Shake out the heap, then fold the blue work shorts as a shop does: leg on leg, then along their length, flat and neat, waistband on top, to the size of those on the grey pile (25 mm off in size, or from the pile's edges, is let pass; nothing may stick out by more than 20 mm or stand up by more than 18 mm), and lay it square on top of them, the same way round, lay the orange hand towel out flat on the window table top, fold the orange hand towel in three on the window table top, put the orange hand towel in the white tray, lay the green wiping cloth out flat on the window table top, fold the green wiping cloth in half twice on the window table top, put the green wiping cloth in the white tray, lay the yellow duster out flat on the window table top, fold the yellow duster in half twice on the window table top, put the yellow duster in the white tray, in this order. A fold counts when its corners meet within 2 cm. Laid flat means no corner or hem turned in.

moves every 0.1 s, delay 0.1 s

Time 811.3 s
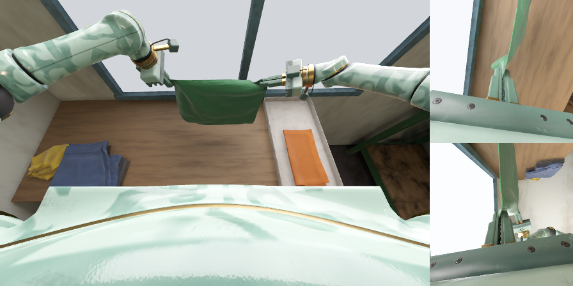C563 R543604364410539518488518402002e619550293 L462606361521594527502527404002e401552298 E500564

B506529507
B503516504
hold
hold
hold
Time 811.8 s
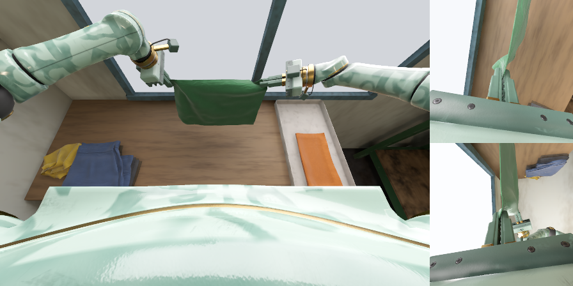C563 R543604364410539518488518402002e616550294 L462606361521594527502527404002e398552298 E500564

hold
hold
hold
hold
hold
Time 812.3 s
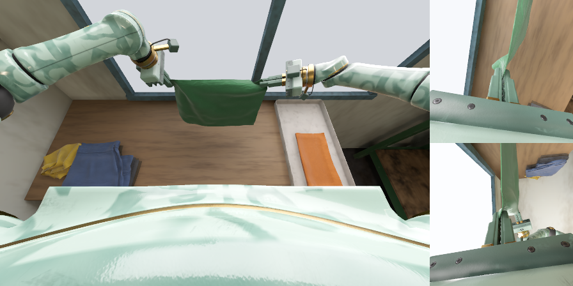C563 R543604364410538518488518402002e616550294 L462605361520594527502527404002e398552299 E500564

hold
hold
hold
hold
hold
